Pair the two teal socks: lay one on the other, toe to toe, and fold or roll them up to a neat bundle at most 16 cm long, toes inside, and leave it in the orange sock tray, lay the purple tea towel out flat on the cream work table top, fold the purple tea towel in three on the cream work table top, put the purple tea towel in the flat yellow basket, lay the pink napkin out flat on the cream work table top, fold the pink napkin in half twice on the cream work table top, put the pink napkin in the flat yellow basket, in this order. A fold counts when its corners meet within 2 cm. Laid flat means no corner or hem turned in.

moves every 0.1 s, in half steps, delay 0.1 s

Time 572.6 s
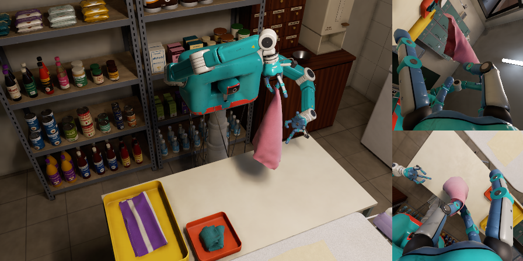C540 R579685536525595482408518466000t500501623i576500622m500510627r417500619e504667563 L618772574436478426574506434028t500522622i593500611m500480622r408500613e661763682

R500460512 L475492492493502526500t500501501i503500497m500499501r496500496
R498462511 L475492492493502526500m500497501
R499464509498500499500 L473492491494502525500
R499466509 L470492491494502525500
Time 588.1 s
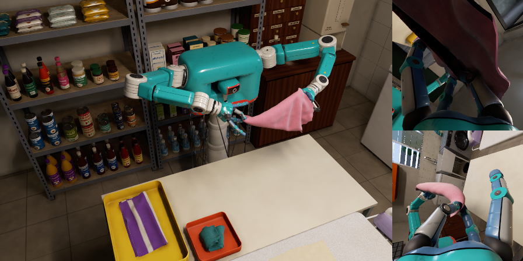C540 R549720529592540497465585539000t500501623i576500622m500510627r417500619e431689551 L612723556430516430571501430000t500502624i575500622m500494628r424500622e673697659

R495508504501502494500 L510490495505502491500
R498504503 L504494500503500495500
hold
L499496502
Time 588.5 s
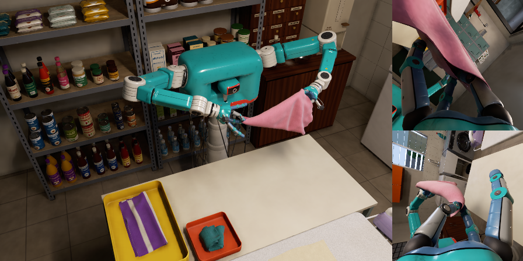C540 R548722529593537496467586540000t500501623i576500622m500510627r417500619e430691551 L613722555431521431571500430000t500502624i575500622m500494628r424500622e672693659

hold
hold
hold
hold
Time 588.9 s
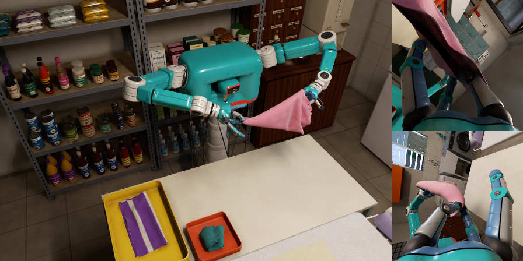C540 R548722529593537496467586540000t500501623i576500622m500510627r417500619e430691551 L613722555431521431571500430000t500502624i575500622m500494628r424500622e672693659

hold
hold
hold
hold
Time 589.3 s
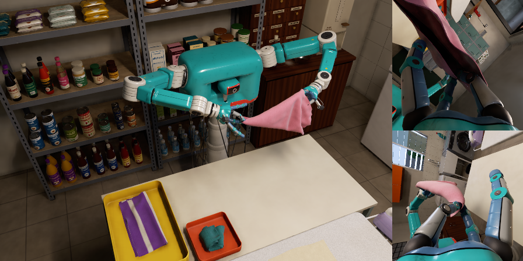C540 R548722529593537496467586540000t500501623i576500622m500510627r417500619e430691551 L613722555431521431571500430000t500502624i575500622m500494628r424500622e672693659

hold
hold
hold
hold
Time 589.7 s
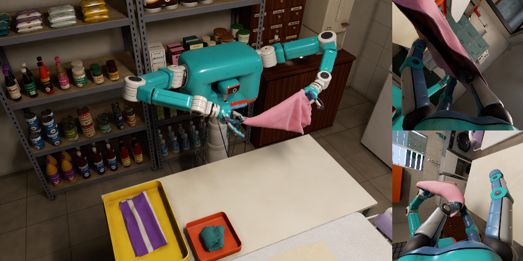C540 R548722529593537496467586540000t500501623i576500622m500510627r417500619e430691551 L613722555431521431571500430000t500502624i575500622m500494628r424500622e672693659

hold
hold
hold
hold
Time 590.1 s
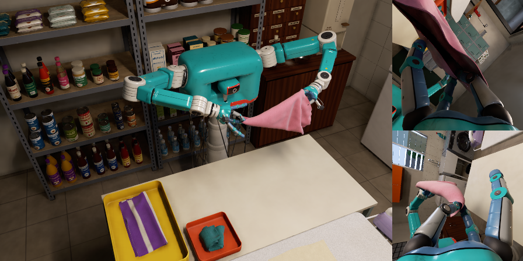C540 R548722529593537496467586540000t500501623i576500622m500510627r417500619e430691551 L613722555431521431571500430000t500502624i575500622m500494628r424500622e672693659

hold
hold
L499498502495502504500
L499498502491504511500
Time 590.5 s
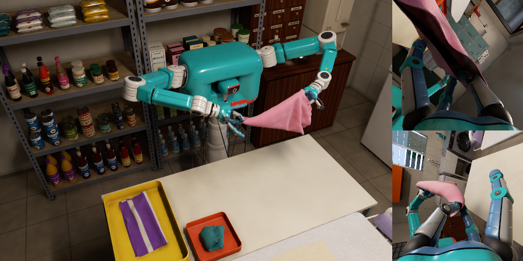C540 R548722529593537496467586540000t500501623i576500622m500510627r417500619e430691551 L613722555430519431571500429000t500502624i575500622m500494628r424500622e672694659

L502500501487506518500
L502500501482508522500
L502500501478508524500
L504498500478506524500
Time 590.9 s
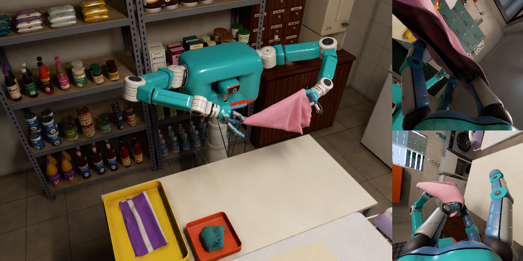C540 R548722529593537496467586540000t500501623i576500622m500510627r417500619e430691551 L613723555426503433567502426000t500502624i575500622m500494628r424500622e674702658

L502498501480506525500
L502498501479508527500e503544483
L502498501479508527500
L500498500480506525500
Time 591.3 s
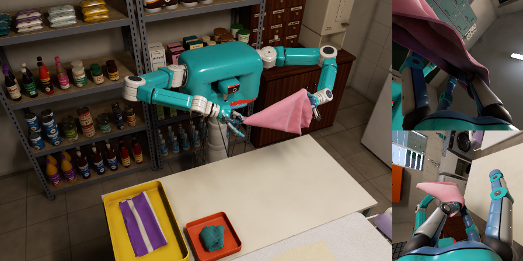C540 R548721529593537496467586540000t500501623i576500622m500510627r417500619e430690551 L614722555424478438563503422000t500502624i575500622m500494628r424500622e675713655

L500500500480506525500
L503498499478508524500
L501500498480508525500
L501500498480506525500
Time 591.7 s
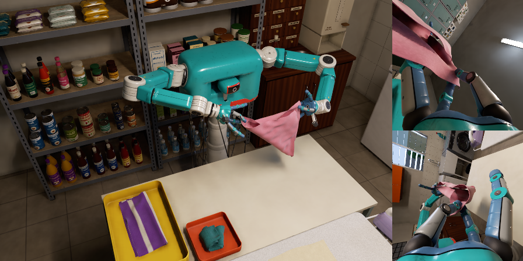C540 R548722529593537496467586540000t500501623i576500622m500510627r417500619e430690550 L614722554427456447558502418000t500502624i575500622m500494628r424500622e674723650

L500498500480506525500
L500496500482506522500e487536471
L500496500487504518500
L500496500490504513500
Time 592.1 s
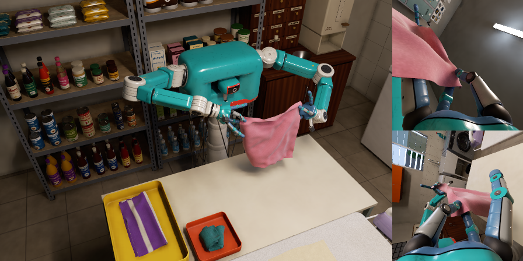C540 R548722529593537496467586540000t500501623i576500622m500510627r417500619e430690550 L615722554435437458554500416000t500502624i575500622m500494628r424500622e671733643

hold
hold
hold
hold
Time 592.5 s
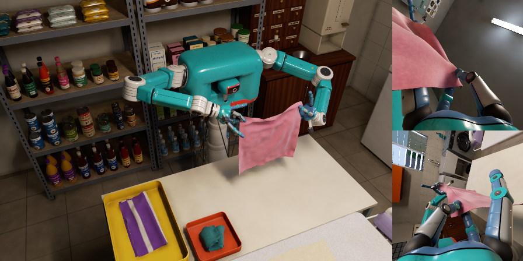C540 R548722529593537496467586540000t500501623i576500622m500510627r417500619e430691551 L615722554437433461553500415000t500502624i575500622m500494628r424500622e670736641

hold
hold
hold
hold
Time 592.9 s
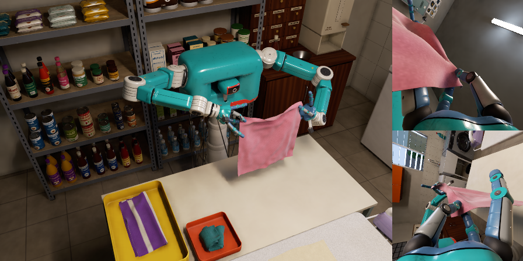C540 R548722529593537496467586540000t500501623i576500622m500510627r417500619e430691551 L615722554437433461553500415000t500502624i575500622m500494628r424500622e670736641

hold
hold
hold
hold
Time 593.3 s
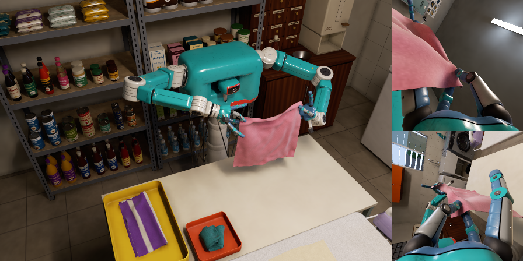C540 R548722529593537496467586540000t500501623i576500622m500510627r417500619e430691551 L615722554437433461553500415000t500502624i575500622m500494628r424500622e670736641

hold
hold
hold
hold
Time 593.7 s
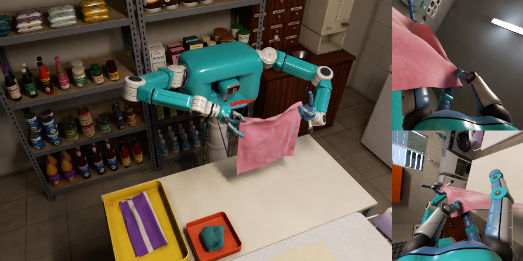C540 R548722529593537496467586540000t500501623i576500622m500510627r417500619e430691551 L615722554437433461553500415000t500502624i575500622m500494628r424500622e670736641

hold
hold
hold
hold
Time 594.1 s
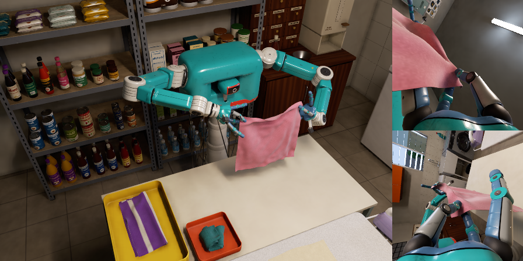C540 R548722529593537496467586540000t500501623i576500622m500510627r417500619e430691551 L615722554437433461553500415000t500502624i575500622m500494628r424500622e670736641

hold
hold
hold
hold
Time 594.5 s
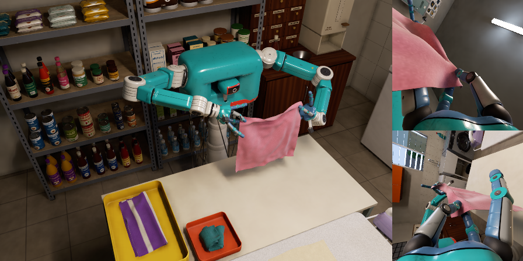C540 R548722529593537496467586540000t500501623i576500622m500510627r417500619e430691551 L615722554437433461553500415000t500502624i575500622m500494628r424500622e670736641

hold
hold
hold
hold
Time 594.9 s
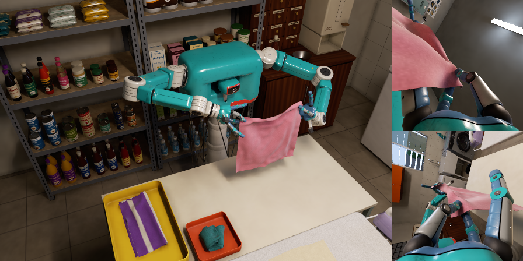C540 R548722529593537496467586540000t500501623i576500622m500510627r417500619e430691551 L615722554437433461553500415000t500502624i575500622m500494628r424500622e670736641

hold
hold
hold
hold
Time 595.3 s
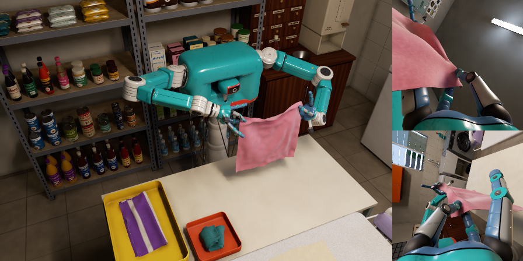C540 R548722529593537496467586540000t500501623i576500622m500510627r417500619e430691551 L615722554437433461553500415000t500502624i575500622m500494628r424500622e670736641

L499496502504500493500
R500496500499500502500 L501496503508498486500
R501498498496500502500 L502496501511498478500
R502498497495500504500 L503496499515498472500
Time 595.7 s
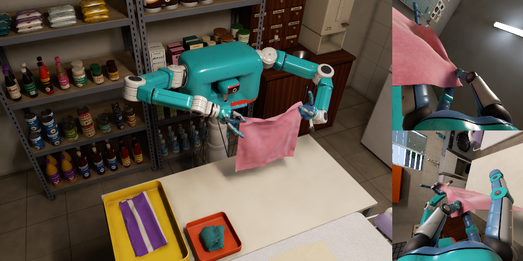C540 R548722529592538496466586539000t500501623i576500622m500510627r417500619e430690551 L615722554431442457554499416000t500502624i575500622m500494628r424500622e671732643

R501498494495500504500 L503496495519498469500
R501498491493500503500 L504496493519498469500
R502502489493498503500 L505496491519498469500
R505502489495498504500 L506496490519498469500
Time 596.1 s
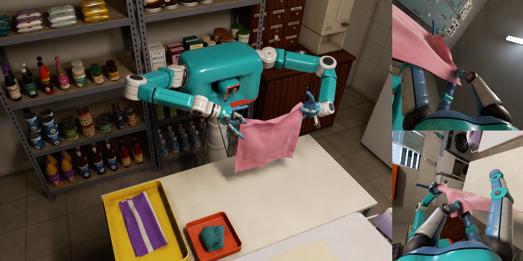C540 R549722527591540495464586536000t500501623i576500622m500510627r417500619e431689550 L616723552422462450555499416000t500502624i575500622m500494628r424500622e673724646

R503502488495500504500 L507498488520498468500
R504500486495500504500 L508498486520498468500
R505502484495500504500 L508496484517496468500
R505502484493500503500 L508498484517496468500
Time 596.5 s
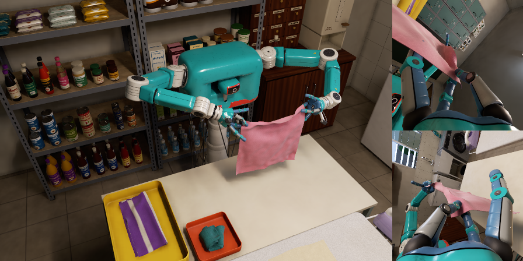C540 R550723524590543494461586532000t500501623i576500622m500510627r417500619e433689549 L617724549417489445555497417000t500502624i575500622m500494628r424500622e673712647

R504502482492500505500 L508500484520498468500e490442489
R506504483494498506500 L506498483520498468500
R507504481495498504500 L507498481519498469500
R507506481495500504500 L504500482519498469500
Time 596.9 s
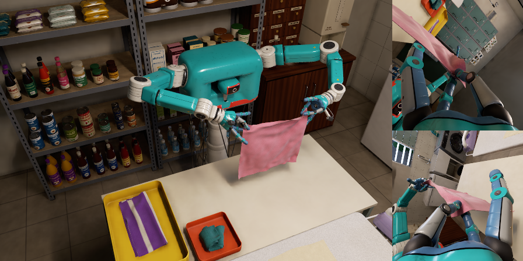C540 R551725519588546493457586528000t500501623i576500622m500510627r417500619e437690547 L619725544420520444556495417000t500502624i575500622m500494628r424500622e671699644

R508504479495500504500 L505500480520496468500
R508502479493500503500 L507500481518496467500
R506502478493500503500 L510500480517498468500
R506502478495500504500 L509500477517498468500
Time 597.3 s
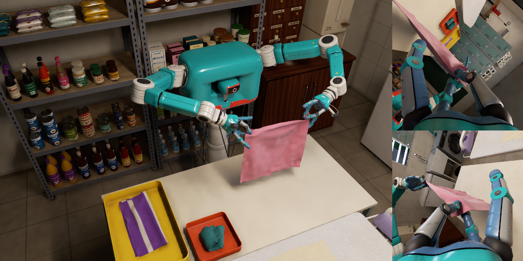C540 R553727514587548491455586525000t500501623i576500622m500510627r417500619e439691546 L621727540427543446557493418000t500502624i575500622m500494628r424500622e667690640

R505502477494500506500 L509500477510500469500
R506504478494500506500 L509500477499504471500
R508504475492500505500e522498495 L509504477491506473500
R510504471492500505500 L511504474483508473500e483492478
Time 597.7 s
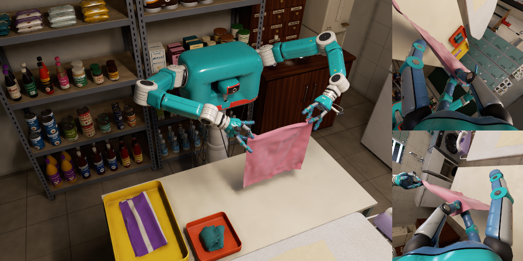C540 R555729508585551489452585520000t500501623i576500622m500509626r417500619e444692544 L623728534439560448552482417000t500502624i575500622m500493628r424500622e661683632

R512504470494502506500 L513504471482510472500
R511504467494502506500 L514502466483510473500
R511506462491500506500 L515508464483510473500
R512508461491500506500 L515510464483510473500
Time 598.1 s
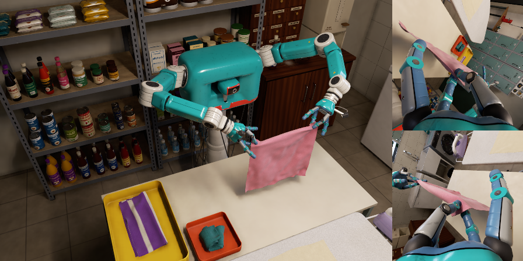C540 R558731500583554486448584516000t500501623i576500622m500509626r417500619e450693542 L626731526447565445540462417000t500502624i575500622m500493628r424500622e658683627

R513508459494502506500 L514508462483510473500
R513508459494502506500 L513506459481510474500
R514508457494500506500 L515510460481510474500
R516510458492500505500 L519512458483508473500
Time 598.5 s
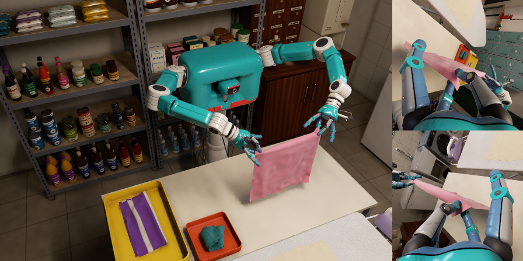C540 R561734491580557484444582513000t500501623i576500622m500509626r417500619e458697539 L629734517456566440524444421000t500502624i575500622m500493628r424500622e655686620

R517510457492502505500 L519510453483508473500
R516510454492502505500 L516510454483510473500
R516510454494502506500 L517510457482508475500
R515510456494500506500 L518512459484508476500
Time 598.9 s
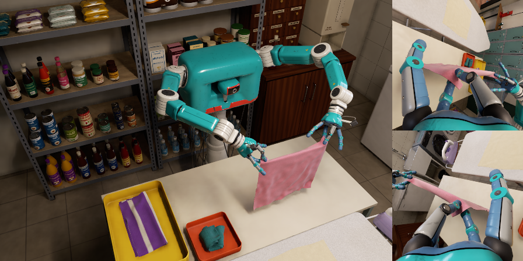C540 R565736482578559481442581510000t500501623i576500622m500509626r417500619e465700538 L633736507463566435509433426000t500502624i575500622m500493628r424500622e652689615

R512508465495500504500 L514508469487506483500
R506506478496502502500 L510504480491504488500
R501500491 L505498491
R498496499
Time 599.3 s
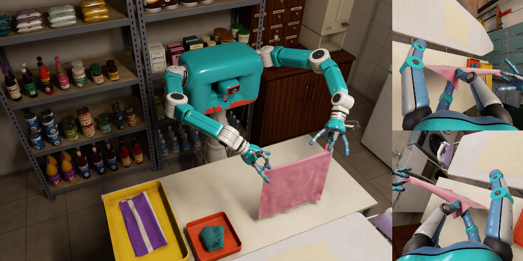C540 R568739475577561479439579508000t500501623i576500622m500509626r417500619e475705537 L636739500468565431497427432000t500502624i575500622m500493628r424500622e649694610

hold
hold
hold
hold
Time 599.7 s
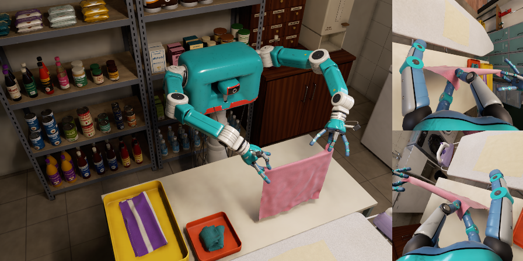C540 R568739475577561479439579508000t500501623i576500622m500509626r417500619e475705537 L636739500468565431497427432000t500502624i575500622m500493628r424500622e648695609

hold
hold
R494502510 L498504511
R490510517 L495512520
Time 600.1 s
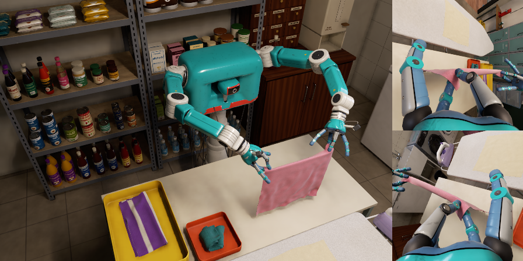C540 R568739475577561479439579508000t500501623i576500622m500509626r417500619e475705537 L636739500468565431497427432000t500502624i575500622m500493628r424500622e648695609

R486520527e468490499 L491518530
R485526536 L487524537
R483528539 L485530540
R482530541 L484532542
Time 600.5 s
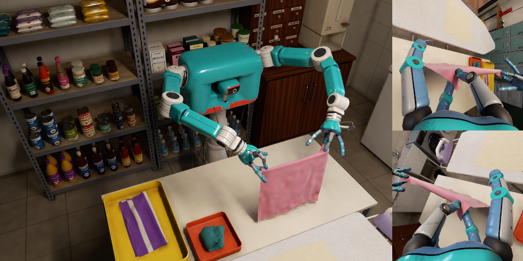C540 R565744481577561479439579507000t500501623i576500622m500509626r417500619e469704537 L633744506468565431497427432000t500502624i575500622m500493628r424500622e652693613

R483532543 L485534544500500500500
R483532543 L486534543
R481532542 L486534543
R481534542 L486534543500500500500
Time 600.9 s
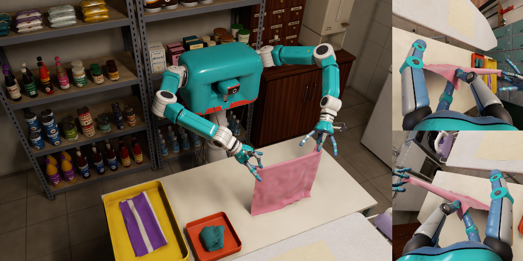C540 R562753490577561479439579508000t500501623i576500622m500509626r417500619e461702538 L630753515468565431497426432000t500502624i575500622m500493628r424500622e656692619

R482536541501498503500 L487534544499502497500
R484536542501496503500 L487536544501504494500
R483536543501496503500 L488536547501506494500
R481536547502498504500 L485536547501506494500
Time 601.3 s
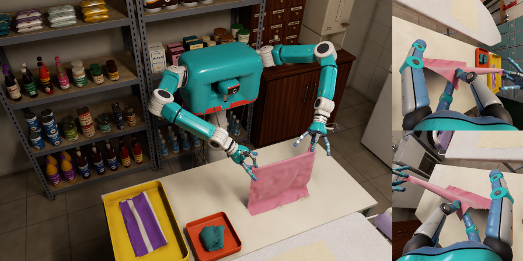C540 R559761498576562480438578506000t500501623i576500622m500509626r417500619e458701538 L627761524468566432492426433000t500502624i575500622m500493628r424500622e658690622

R481534547502498504500 L485536547501506494500
R482536545502496504500e502480504 L485534547500504493500
R482538545 L484536546500504493500
R480538544502498504500 L482536545500506493500
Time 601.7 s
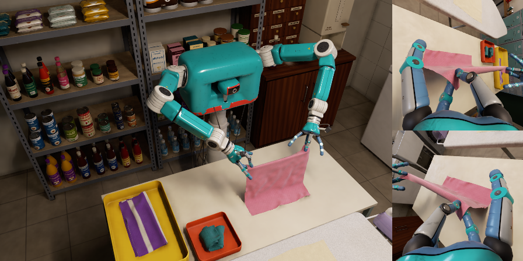C540 R556770507575564483436576506000t500501623i576500622m500509626r417500619e459696539 L624770533469567433486427433000t500502624i575500622m500493628r424500622e657687623

R481536547502496504500 L483538548501506494500
R483534548502496504500 L483536548501506494500
R481534547e515490502 L483536548501506494500
R482534545501498503500 L484534546500504493500
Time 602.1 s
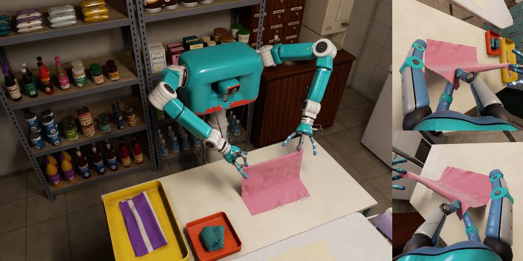C540 R553777516574566485434575505000t500501623i576500622m500509626r417500619e461694540 L620778542469569434480428434000t500502624i575500622m500493628r424500622e656686621

R483538543502496504500e517500499 L482534545500504493500e490500485
R484534542502496504500 L482536545500506493500e499510490
R485534544502496504500 L485538547501506494500e508520495
R484534546e511510497 L486536546501506494500e512524500
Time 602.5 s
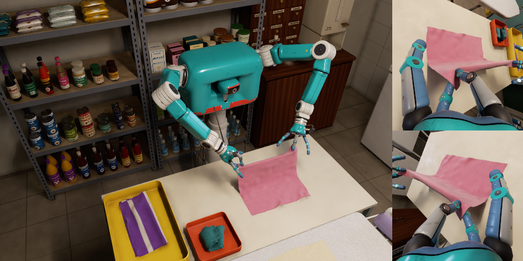C540 R549787526572568488432573505000t500501623i576500622m500509626r417500619e466693539 L617787553470570436473429435000t500502624i575500622m500493628r424500622e654688618

R482534545501498503500 L485534544e516530505
R482536545 L483534543499500497500e521536508
R485534544 L486532543e523542512
R485532544 L486534543e526546516
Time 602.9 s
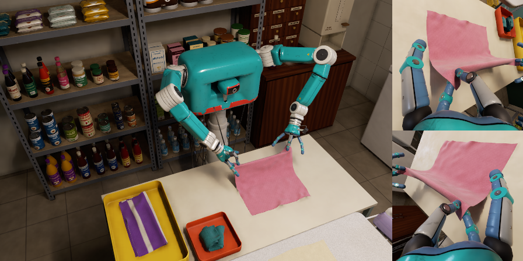C540 R546795536572569489431572504000t500501623i576500622m500509626r417500619e470696539 L613796562471571436470430435000t500502624i575500622m500493628r424500622e658695620

R482530545 L484534542e523548516
R481528542 L482534541e519548514
R482530541 L484534542e518548513
R482532541 L484532542e521548520
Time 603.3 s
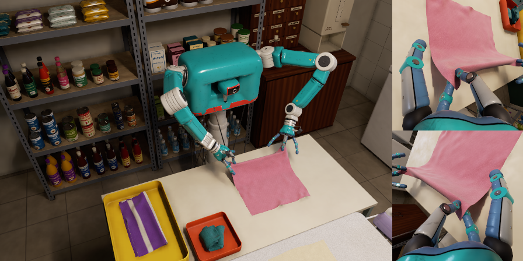C540 R542803545572569489431572505000t500501623i576500622m500509626r417500619e474701538 L610804570471571436471430435000t500502624i575500622m500493628r424500622e663706623

R483534543e500542493 L486532543e517550522
R481534542 L486532543e519552523
R483530539e494544494 L485528540e516548524
R483530539 L488528539
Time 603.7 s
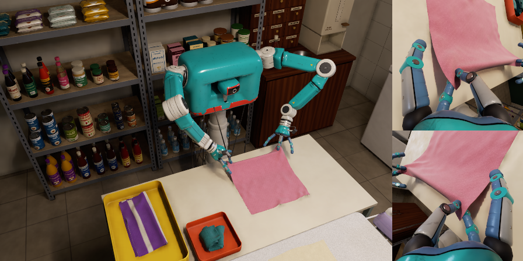C540 R538811554571569489431572505000t500501623i576500622m500509626r417500619e474710537 L607811579471571436471430435000t500502624i575500622m500493628r424500622e666717628

R488522530 L491518530
R493514519e494524499 L495510520
R497504510 L498504511
hold
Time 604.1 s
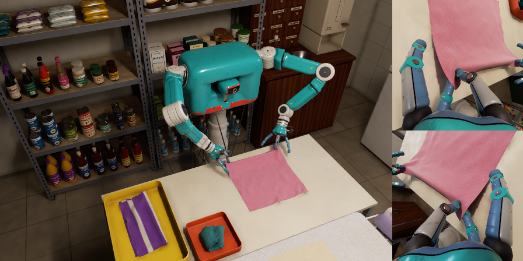C540 R537815558571569489431572505000t500501623i576500622m500509626r417500619e474715537 L605815584471571436470430435000t500502624i575500622m500493628r424500622e667721629

hold
hold
E499508
E496531
E492564
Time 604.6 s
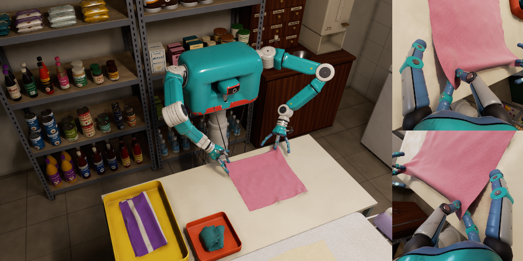C540 R537815558572569489431572505000t500501623i576500622m500509626r417500619e473716536 L605815584471571436471430435000t500502624i575500622m500493628r424500622e667722629

E488595
L499496502 E486613
E485614
E488596
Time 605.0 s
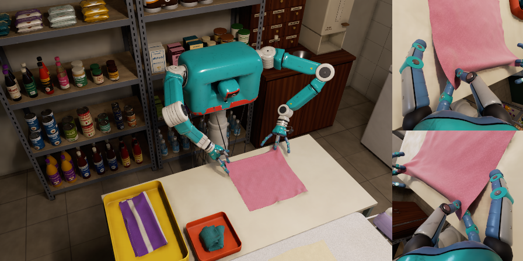C540 R537815558572569489431572505000t500501623i576500622m500509626r417500619e473716536 L605815584471571436471430435000t500502624i575500622m500493628r424500622e667722629

E492564
hold
hold
hold
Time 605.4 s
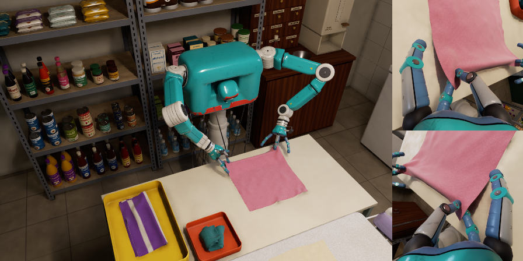C540 R537815558572569489431572505000t500501623i576500622m500509626r417500619e473716536 L605815584471571436471430435000t500502624i575500622m500493628r424500622e667722629

hold
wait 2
R496496507 L498496508e505504509
R495498515 L496496513
R494496521 L491496518e507512517
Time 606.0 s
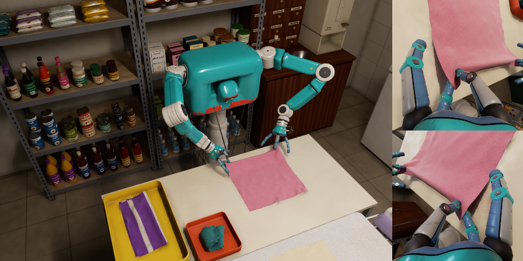C540 R537815559572569489431572505000t500501623i576500622m500509626r417500619e473716536 L605815584471571436471430435000t500502624i575500622m500493628r424500622e667722629

R492496525 L488496523
R491496527 L489496526
R491496527 L488496525
R492496525 L486494524
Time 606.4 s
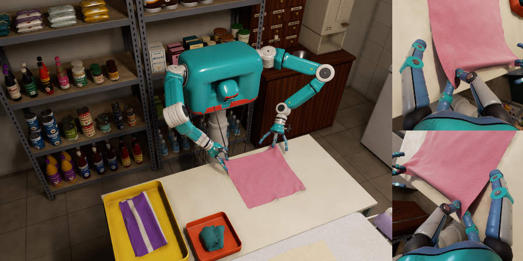C540 R535815564572569489431572505000t500501623i576500622m500509626r417500619e474718537 L603815589471571436471430435000t500502624i575500622m500493628r424500622e668725633

R494496526e496514500 L488494525
R496496522 L489496522
R497496514e487512498 L493496514
hold
